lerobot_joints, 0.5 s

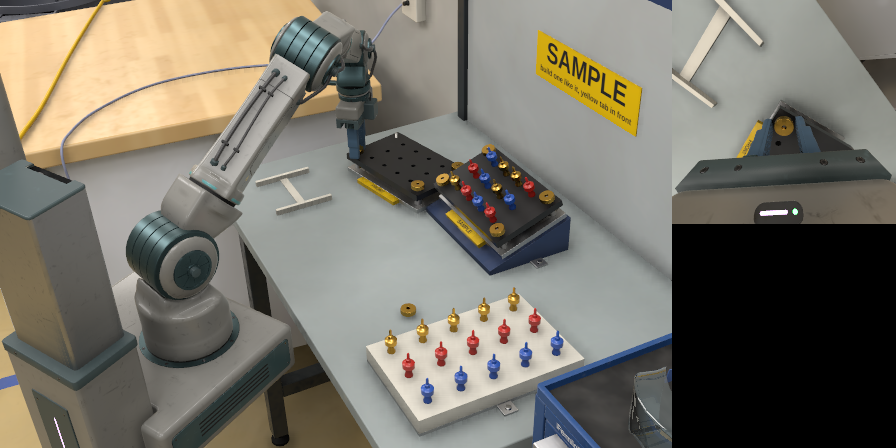R joints 13 50 37 78 -31 64 -81, 661 91 857, -1 0 -100, 94 33 -1, 32. Torso joints 436. Base. Camera -667 -939 1782, 64 53 -55, 60 -80 -7
{"j1.pos": 13.1, "j2.pos": 49.5, "j3.pos": 37.2, "j4.pos": 77.5, "j5.pos": -31.0, "j6.pos": 63.6, "j7.pos": -80.7, "grip.pos": 29, "t1.pos": 435.6, "forward.pos": 0.0, "left.pos": 0.0, "turn_left.pos": 0.0}

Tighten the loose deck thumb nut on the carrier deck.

{"j1.pos": 4.9, "j2.pos": 46.0, "j3.pos": 22.8, "j4.pos": 77.5, "j5.pos": -19.1, "j6.pos": 60.5, "j7.pos": -26.4, "grip.pos": 0, "t1.pos": 435.5, "forward.pos": 0.0, "left.pos": 0.0, "turn_left.pos": 0.0}
